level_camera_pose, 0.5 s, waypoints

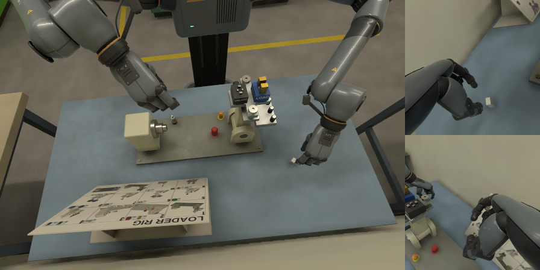R -105 405 277, 34 93 16, 43 0 -90, 17, tips 17 23 107, 26 69 109, 6 44 75, -13 40 66. L 305 660 202, -2 100 -3, 37 4 93, 19, tips 17 -22 123, 26 -70 125, 6 -44 75, -13 -40 67. Base. Camera 752, -5 92 40, 100 5 0
R474601319534593516543500410017t500500500i500500500m500500500r500500500 L576665301498600497537504593019t500500500i500500500m500500500r500500500 B500500500

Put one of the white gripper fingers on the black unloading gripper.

R474601319534593516543500410016m500500499 L575681300498600497534504594019t500501500
